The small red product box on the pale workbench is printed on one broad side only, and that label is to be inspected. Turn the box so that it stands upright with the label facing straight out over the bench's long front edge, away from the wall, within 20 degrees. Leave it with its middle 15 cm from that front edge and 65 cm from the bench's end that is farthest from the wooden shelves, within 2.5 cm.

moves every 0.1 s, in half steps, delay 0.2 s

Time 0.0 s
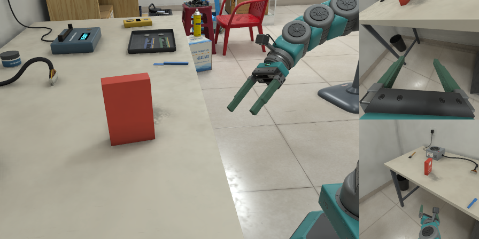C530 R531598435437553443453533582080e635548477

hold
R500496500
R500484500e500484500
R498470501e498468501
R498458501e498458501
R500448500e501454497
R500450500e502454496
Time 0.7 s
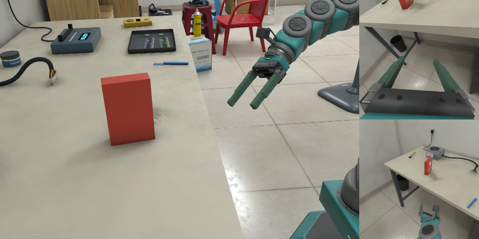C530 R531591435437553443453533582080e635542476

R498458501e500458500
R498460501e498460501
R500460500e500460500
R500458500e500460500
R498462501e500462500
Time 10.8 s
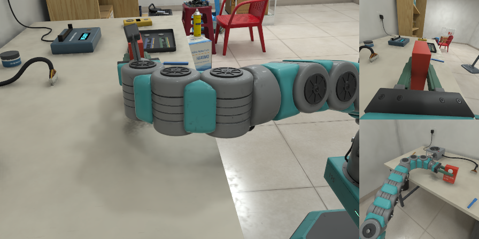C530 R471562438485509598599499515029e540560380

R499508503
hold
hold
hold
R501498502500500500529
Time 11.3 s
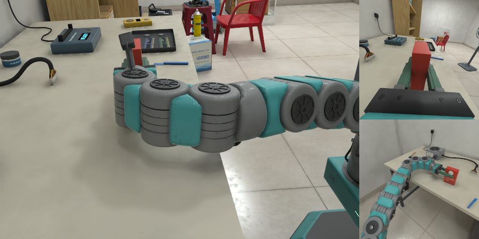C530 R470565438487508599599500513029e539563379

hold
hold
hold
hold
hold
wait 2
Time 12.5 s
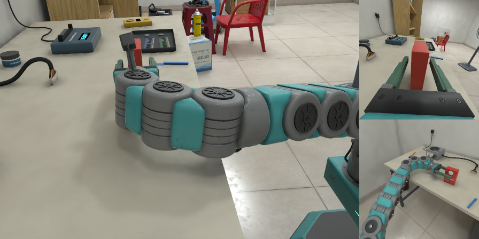C530 R471565433485509599599500515061e541567373

R523472412501476502500e564514437
R523470412501474502500e575492454
R520472426502474499500
R515480447502478499500
R511488463500484500500
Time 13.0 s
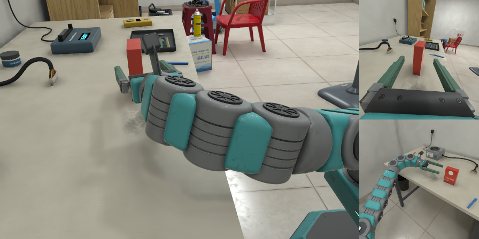C530 R476559413467509594594500533080e554570361

R508494480
R504496492500496500500
R502498499
hold
hold
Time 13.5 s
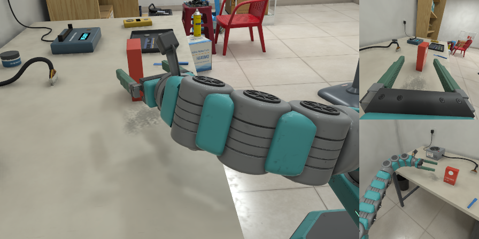C530 R478557406457508590590499543080e564567358

hold
hold
hold
hold
hold
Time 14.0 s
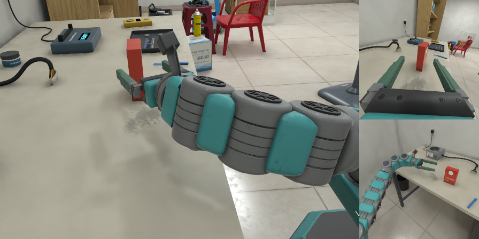C530 R478557406457508590590499543080e564568358

hold
hold
hold
hold
hold
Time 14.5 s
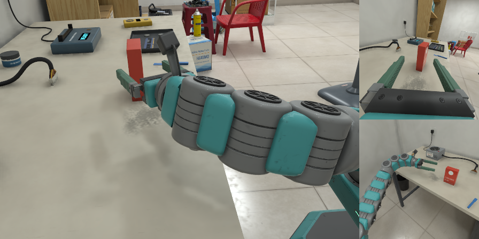C530 R478557406457508590590499543080e564568358

done
